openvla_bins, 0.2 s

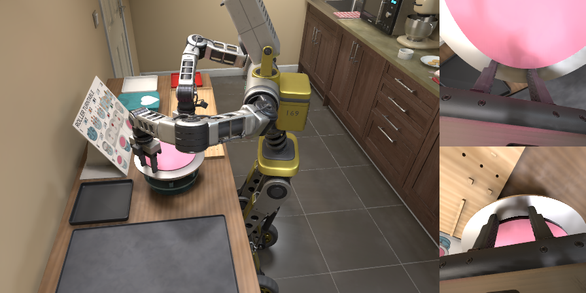R -129 -29 1332, -1 80 60, 79 37 -49, 50. L -258 71 1198, 1 79 61, 79 37 -49, 50. Base. Camera 921, 0 -80 -60

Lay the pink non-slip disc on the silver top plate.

128 128 129 128 128 128 115 127 129 128 128 128 128 115 128 128 128
